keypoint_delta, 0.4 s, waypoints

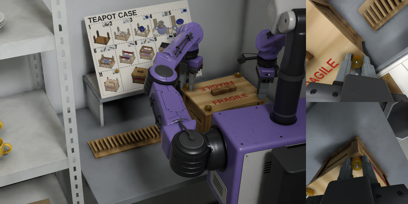R 404 962 1553, 0 100 0, -3 0 -100, 24. L 135 960 1608, 0 100 0, -87 0 49, 26. Base. Camera 1133, 0 54 84, 100 -1 0

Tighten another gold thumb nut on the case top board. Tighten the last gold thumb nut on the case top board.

R501499500497500475502500523 L499500499522500487479500515
